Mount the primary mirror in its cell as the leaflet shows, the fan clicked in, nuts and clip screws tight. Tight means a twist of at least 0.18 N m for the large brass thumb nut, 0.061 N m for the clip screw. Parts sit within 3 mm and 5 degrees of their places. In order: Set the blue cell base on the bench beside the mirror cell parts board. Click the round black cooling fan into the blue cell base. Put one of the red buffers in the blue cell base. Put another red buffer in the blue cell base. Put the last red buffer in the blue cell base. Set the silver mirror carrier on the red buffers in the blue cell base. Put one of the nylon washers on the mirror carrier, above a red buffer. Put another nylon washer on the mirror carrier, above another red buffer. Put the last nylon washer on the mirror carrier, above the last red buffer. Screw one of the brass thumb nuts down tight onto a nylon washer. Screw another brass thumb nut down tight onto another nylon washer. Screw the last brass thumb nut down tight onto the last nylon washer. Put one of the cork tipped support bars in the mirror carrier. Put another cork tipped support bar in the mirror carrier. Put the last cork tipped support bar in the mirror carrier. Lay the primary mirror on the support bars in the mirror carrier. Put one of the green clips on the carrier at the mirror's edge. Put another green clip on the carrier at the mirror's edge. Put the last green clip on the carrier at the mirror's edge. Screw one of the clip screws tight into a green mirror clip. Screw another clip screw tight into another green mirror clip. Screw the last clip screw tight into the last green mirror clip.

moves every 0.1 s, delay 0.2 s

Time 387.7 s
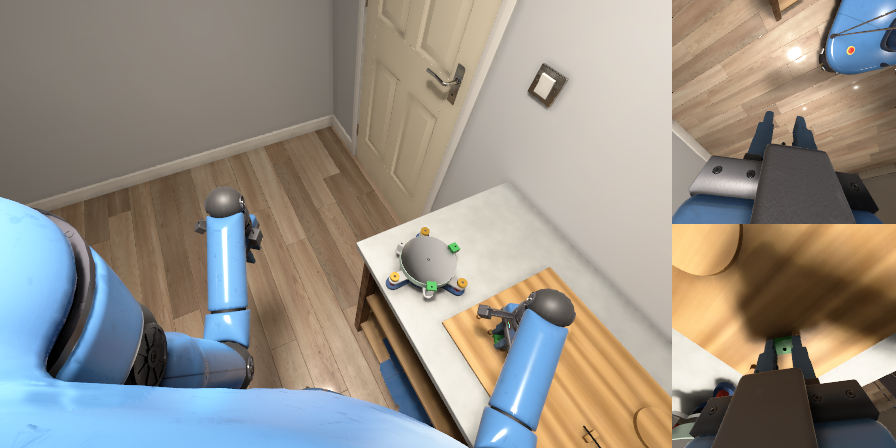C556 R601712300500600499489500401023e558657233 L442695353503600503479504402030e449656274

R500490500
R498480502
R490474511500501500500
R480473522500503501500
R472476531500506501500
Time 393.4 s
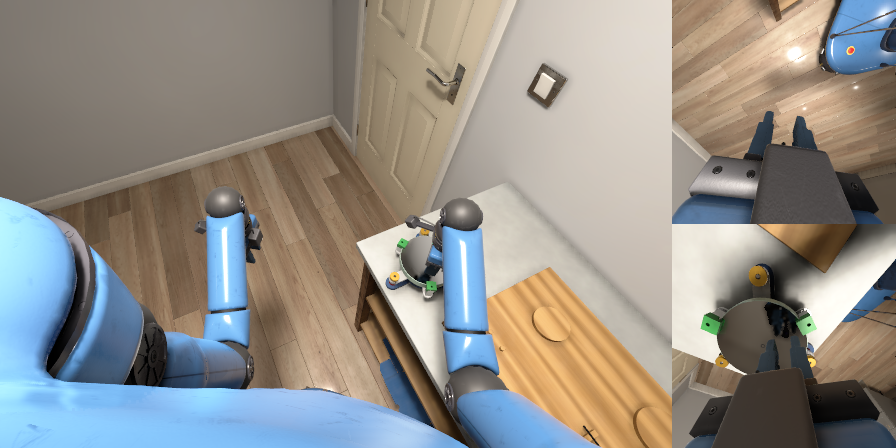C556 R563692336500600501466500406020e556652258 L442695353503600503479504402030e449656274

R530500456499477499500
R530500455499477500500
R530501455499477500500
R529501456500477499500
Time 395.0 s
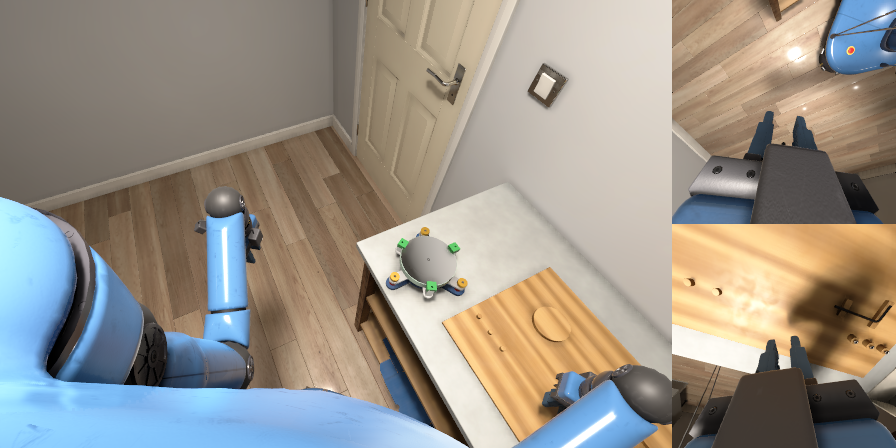C556 R613695261499600501584501446020e546657223 L442695353503600503479504402030e449656274

R528512458499483499500
R527513461499486499500
R521513469498491499500
R515511478499495499500
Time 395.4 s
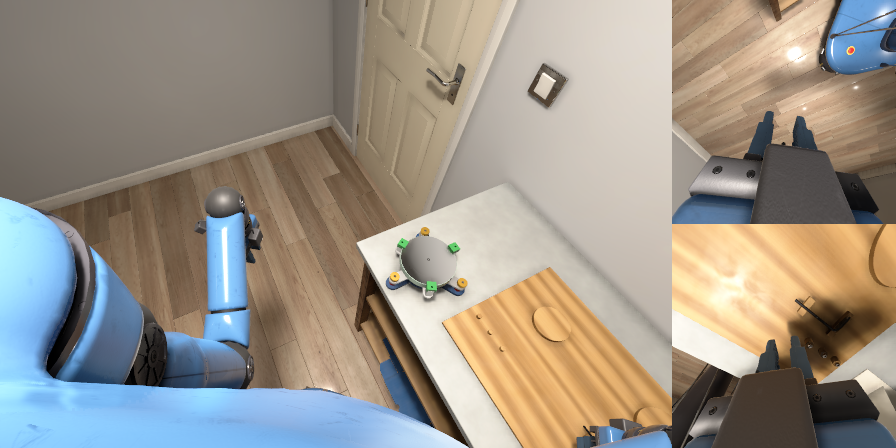C556 R627700241500600502597501474020e550657226 L442695353503600503479504402030e449656274

R507506489499497500500
R502502497
hold
hold
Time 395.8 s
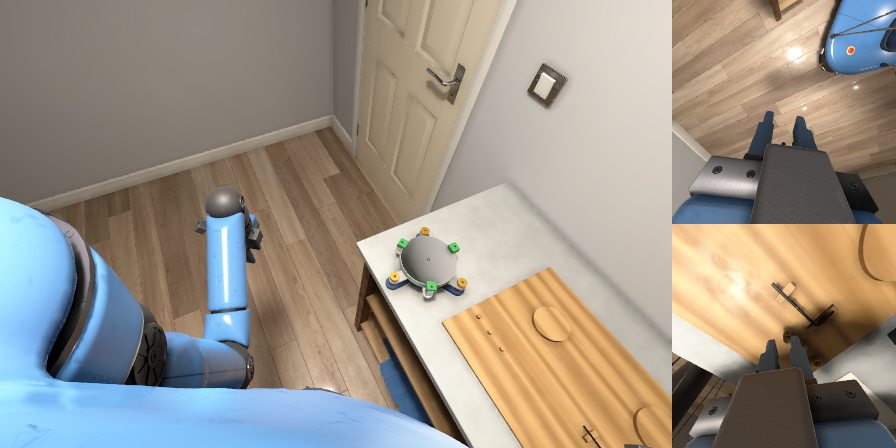C556 R630703235500600500598500479020e552657227 L442695353503600503479504402030e449656274

hold
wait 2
R501501499500488500500
R501502498500475500500
R501503498500471500500
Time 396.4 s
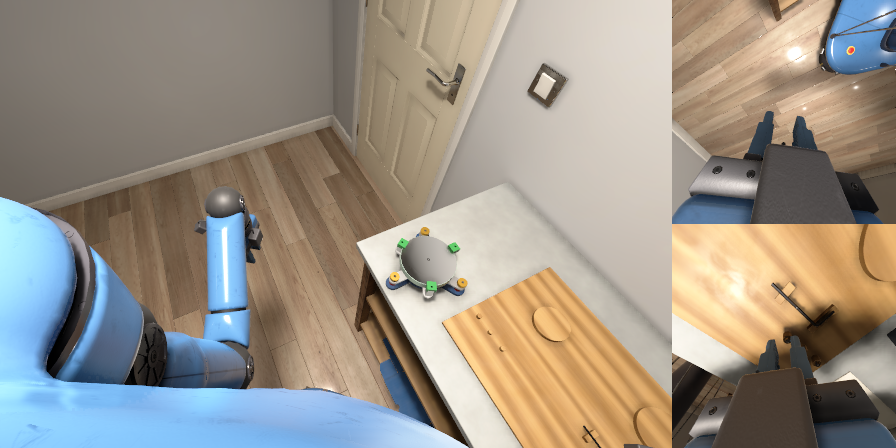C556 R630704235500600500598500482020e552657227 L442695353503600503479504402030e449656274

R501503498500471500500
R501502498500471500500
R501502499500471500500
R501503499500470500500
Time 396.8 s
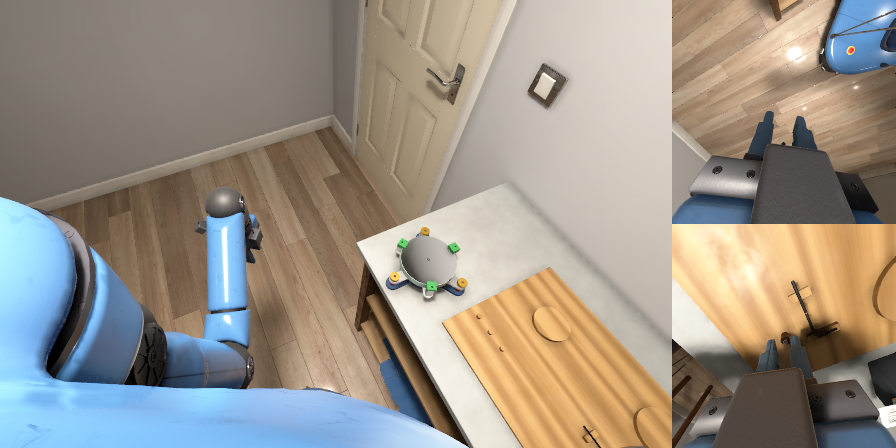C556 R631705234500600500597500526020e552657227 L442695353503600503479504402030e449656274

R501503498500470499500
R500502498500471499500
R500503498500473500500
R500505499500483500500
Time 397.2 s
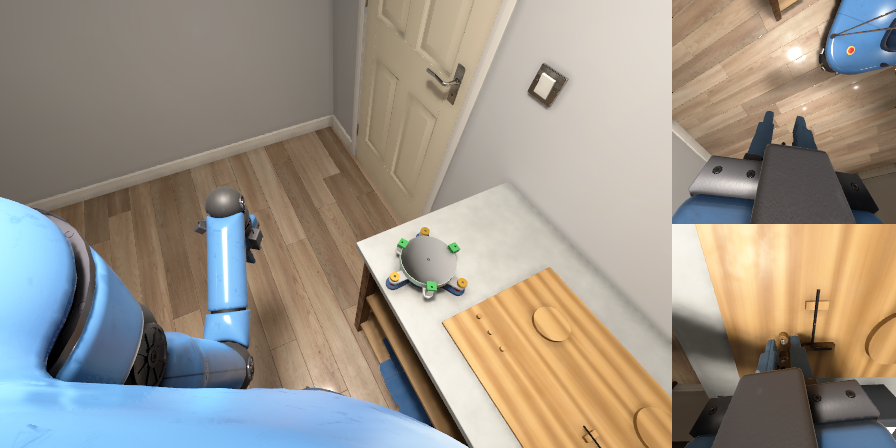C556 R631706234500600500575500566020e552657227 L442695353503600503479504402030e449656274

R500507500
R500507500
R500506500500500500480
hold
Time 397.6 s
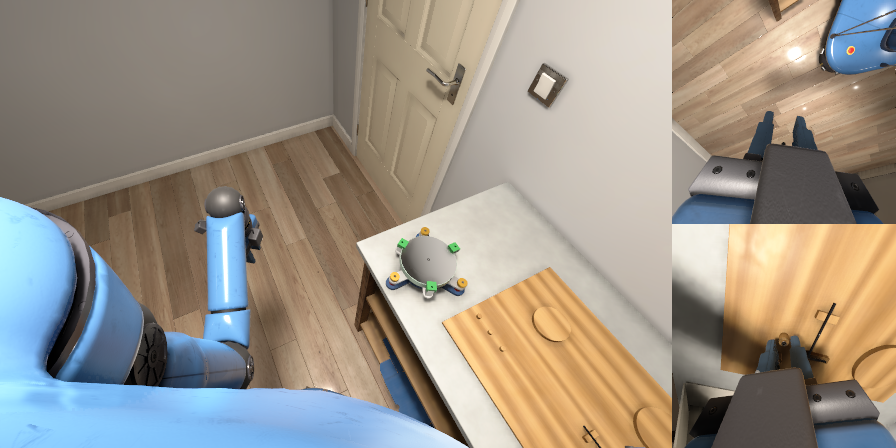C556 R631708233500600500560500580020e552657227 L442695353503600503479504402030e449656274

hold
hold
hold
hold
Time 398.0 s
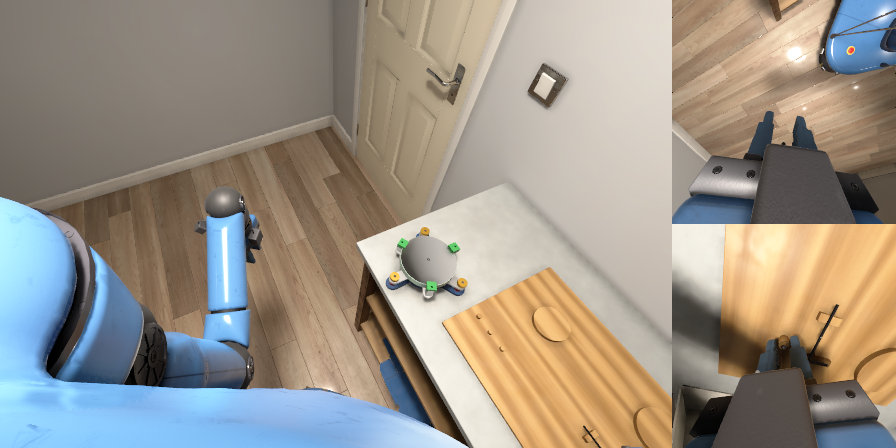C556 R631710234500600500560500580007e552657227 L442695353503600503479504402030e449656274

hold
hold
R500491500
R499482501
R496477509
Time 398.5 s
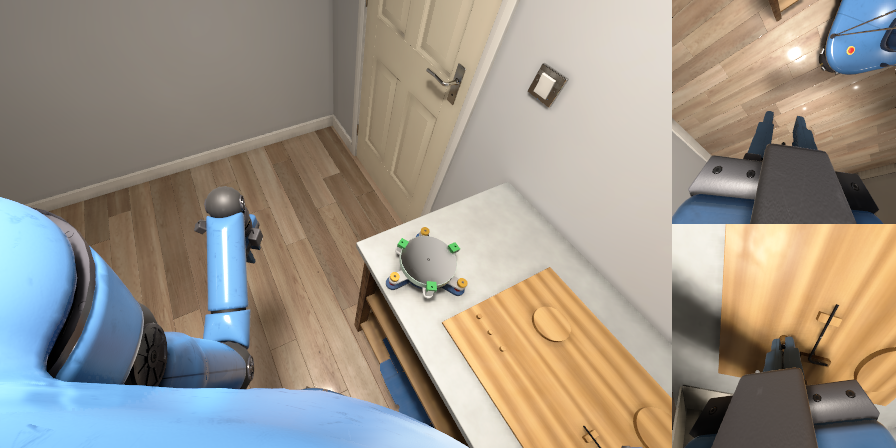C556 R631709233500600500560500580006e552657227 L442695353503600503479504402030e449656274

R492476520500499501500
R487478532500496501500
R484481542500493500500
R481486546501490500500
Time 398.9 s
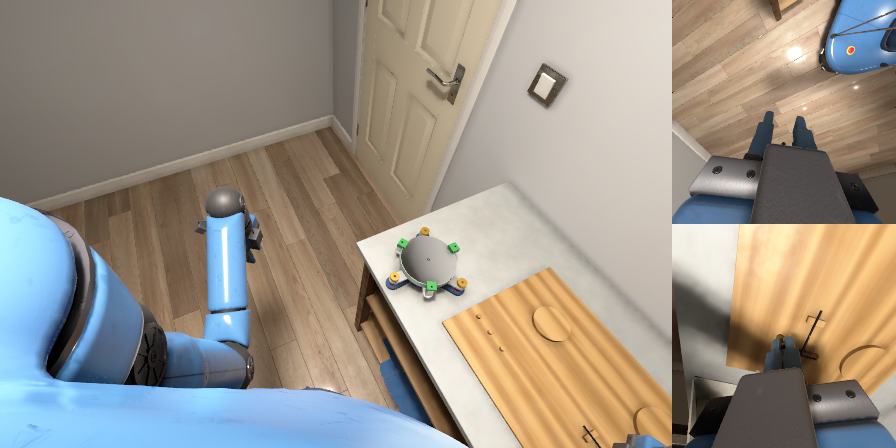C556 R629699240500600500559500581006e552657227 L442695353503600503479504402030e449656274

R480489547501488501500
R481491548501487500500
R481492548501486500500
R481493548502485500500
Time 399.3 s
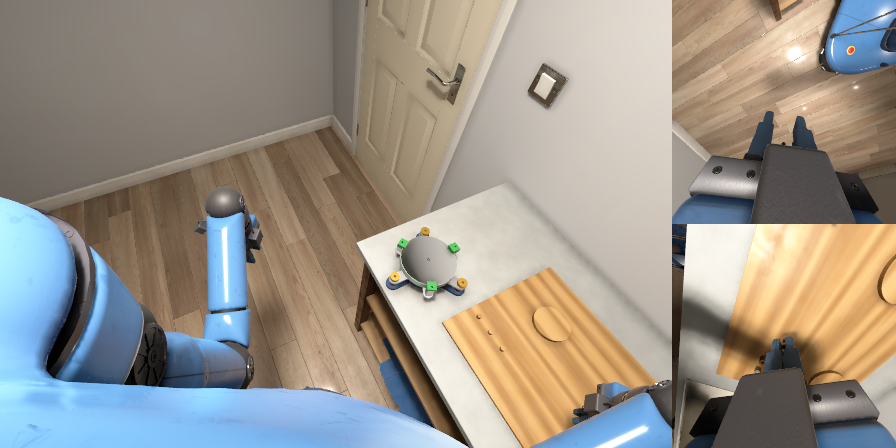C556 R620693263501600500543500590006e552657226 L442695353503600503479504402030e449656274

R482494549502484500500
R481496549501485500500
R480496550501485499500
R480496550502485500500
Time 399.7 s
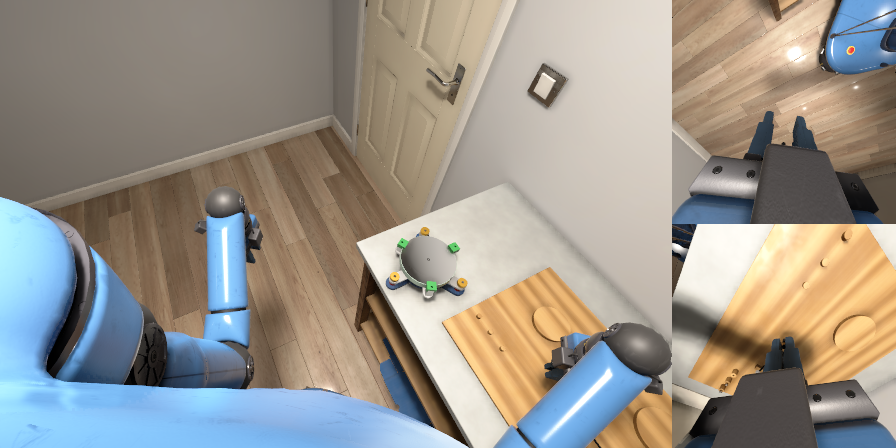C556 R613690281501600501524499597006e555657229 L442695353503600503479504402030e449656274

R481497549501485501500
R481498549500485501500
R480498549500484501500
R480499548499485501500
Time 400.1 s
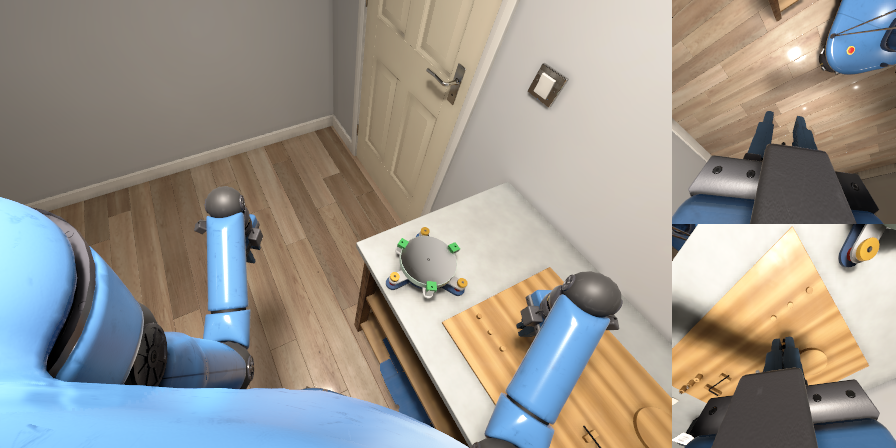C556 R603689306501600502499498600006e562656241 L442695353503600503479504402030e449656274

R481499548499485501500
R481499549499485501500
R481499549500485501500
R481500549501485500500
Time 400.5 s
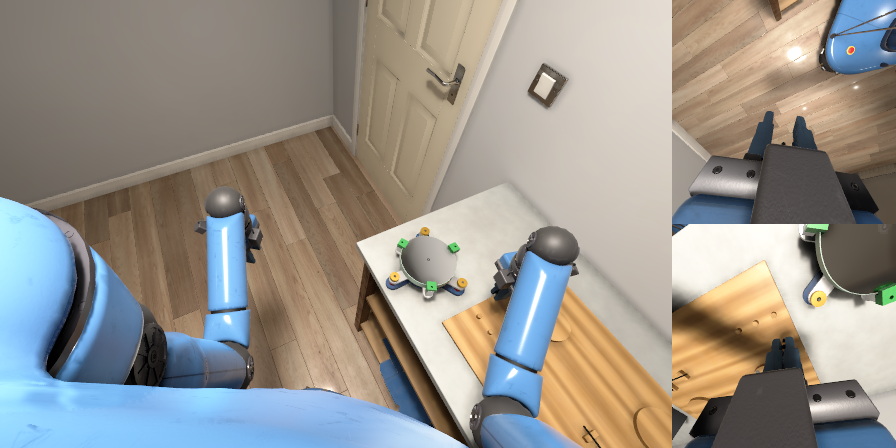C556 R594688327500600499476501597006e565652256 L442695353503600503479504402030e449656274

R481500549501486500500
R481500548501488500500
R482501544501490500500
R486501535501493500500
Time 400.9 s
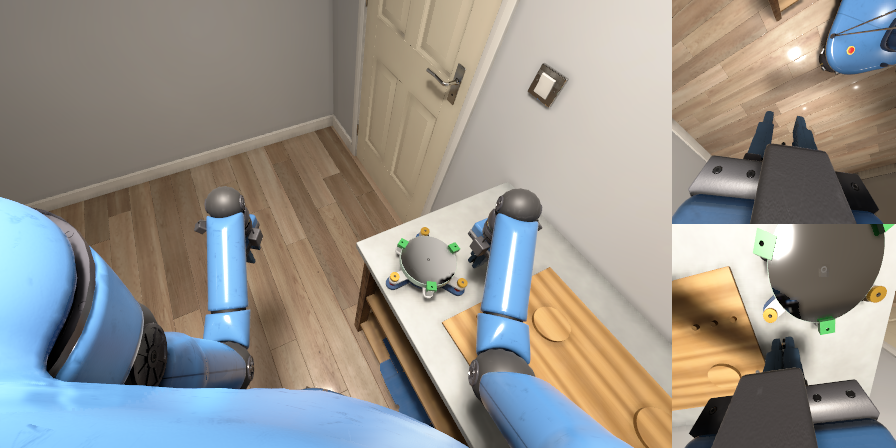C556 R587688346500600499458501591006e566646268 L442695353503600503479504402030e449656274

R491501524
R496501512501499500500
R499500503
hold
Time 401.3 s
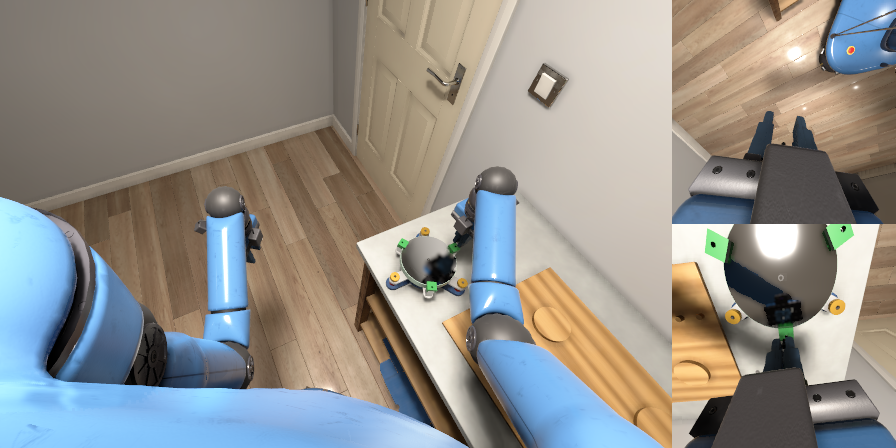C556 R581689359500600500450500587006e565639281 L442695352503600503479504402030e449656273

hold
hold
hold
hold
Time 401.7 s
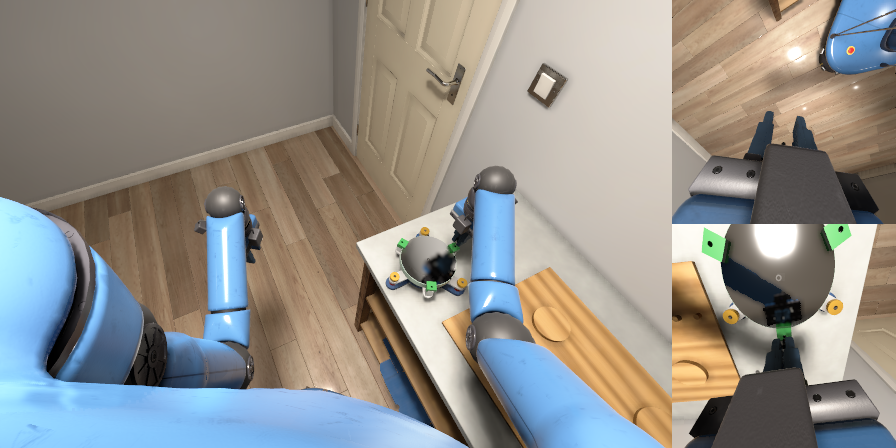C556 R581689359500600500450500587006e565638281 L442695353503600503479504402030e449656274

R501503500
R501506500
R500506500
R500505500
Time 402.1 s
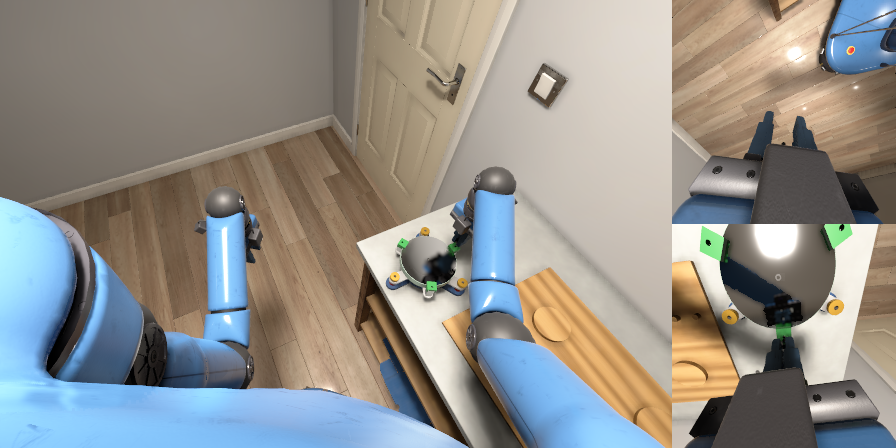C556 R581691359500600500450500587006e565638281 L442695352503600503479504402030e449656274

R500505500
R500505500
hold
hold
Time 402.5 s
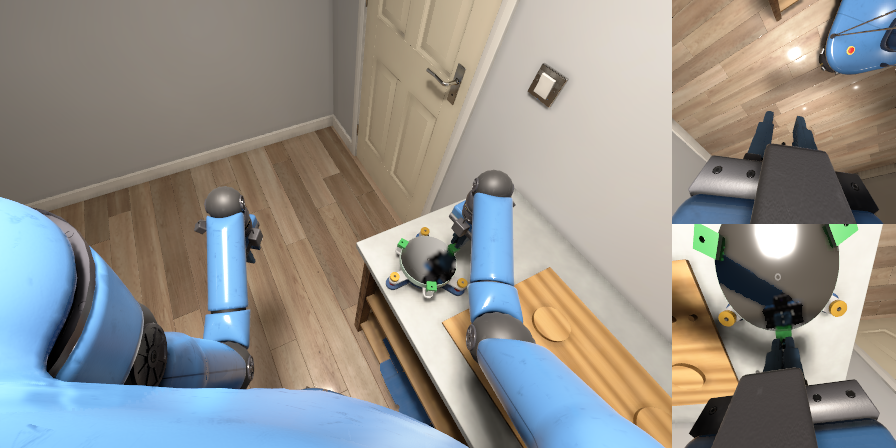C556 R581693360500600500450500587006e565638281 L442695352503600503479504402030e449656274

hold
R500501500
hold
R500502500
R500504499
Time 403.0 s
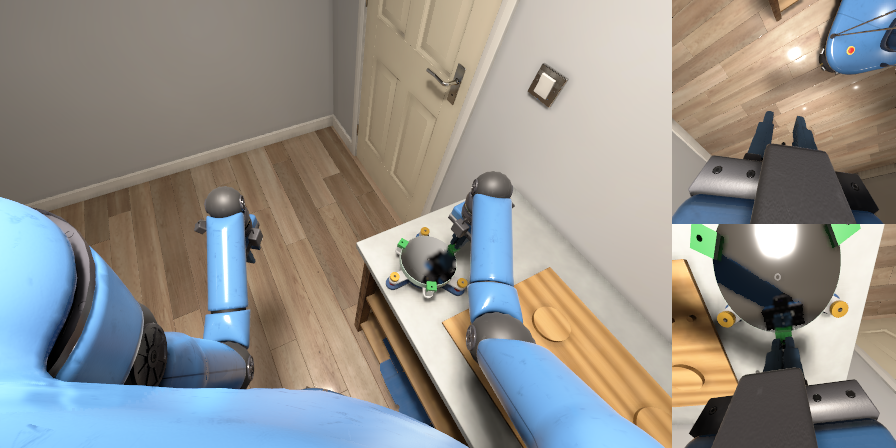C556 R581694360500600500450500587006e565638281 L442695353503600503479504402030e449656274

R500505499
R500504500
hold
hold
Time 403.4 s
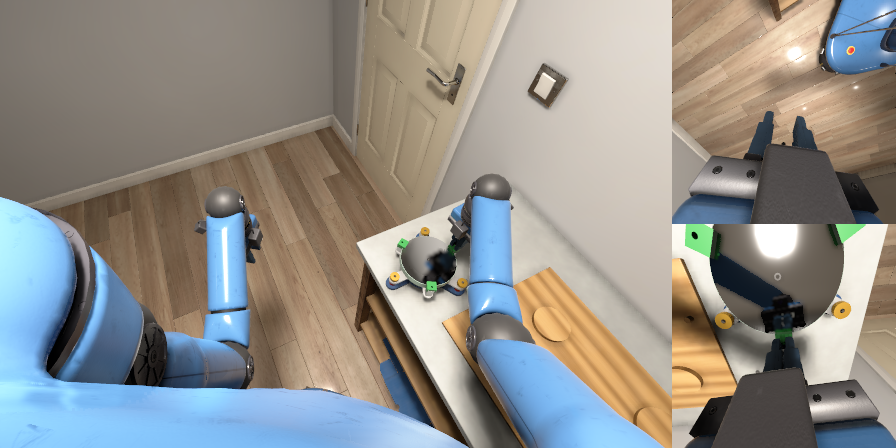C556 R581695360500600500450500587006e565639281 L442695353503600503479504402030e449656274

hold
R500502500499524501500
R500502500500548501500
R500502500500556500500
R500502500500557500500
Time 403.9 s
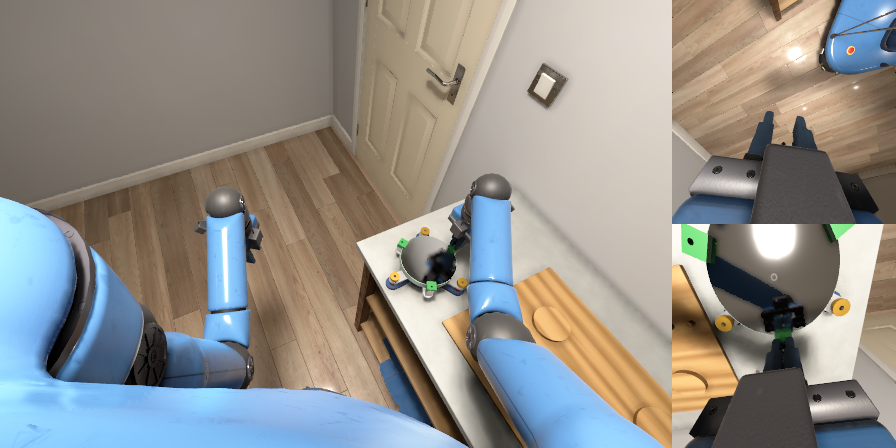C556 R581695360500600500463500593006e565638282 L442695353503600503479504402030e449656274

R499502500500557500500
R499502500500558500500
R500502500500558501500
R500501500500557501500
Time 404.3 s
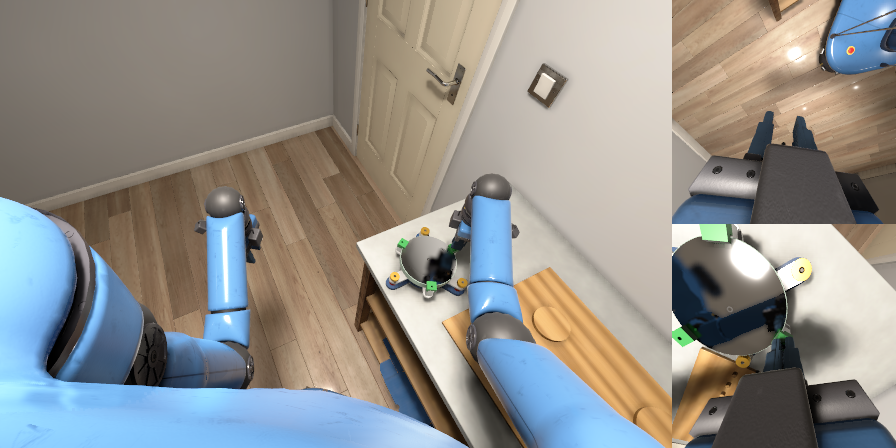C556 R581695360500600500556500583006e565638282 L442695353503600503479504402030e449656274

R500501500500557500500
R500501500500558500500
R500501500500558500500
R500501500500557500500
